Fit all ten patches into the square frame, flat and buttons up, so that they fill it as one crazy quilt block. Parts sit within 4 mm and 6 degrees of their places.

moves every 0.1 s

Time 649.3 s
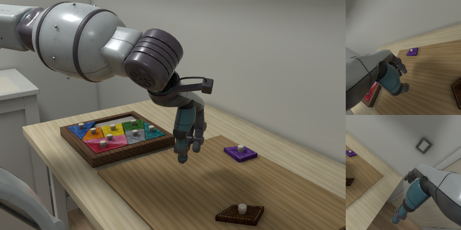C521 R575544360500600500573500569119t521487652i530630654m506630655e568552246 L506593449500600501464501407034t522469653i534415655m509415655e394528473

L539500451500512500500e546497489
L539500450500512500500e545499488
L536501452500511499500e543499486
L533504458499510499500e538504487
L526509467499508499500e530505489
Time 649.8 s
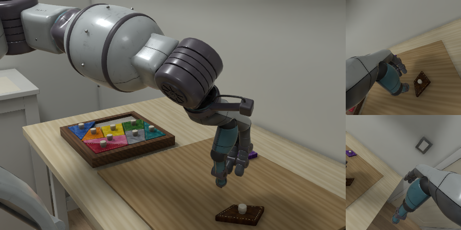C521 R575544359500600500573500569119t521487652i530630654m506630655e568552246 L527594422500600501445500417034t522469653i534415655m509415655e417527466

L518513477499506499500
L510513486500503499500
L504510494
L501505499500501500500
hold
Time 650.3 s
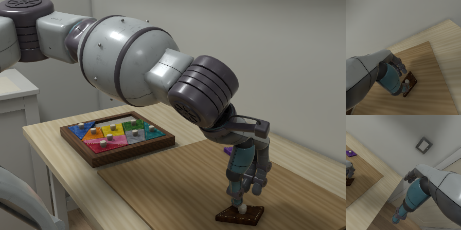C521 R575544360500600500573500569119t521487652i530630654m506630655e568552246 L532599415500600500440500420034t522469653i534415655m509415655e424530463

hold
hold
L500504500t500499500i500502500m500503499
L500508500t500496500i500505500m500506499
L500513500
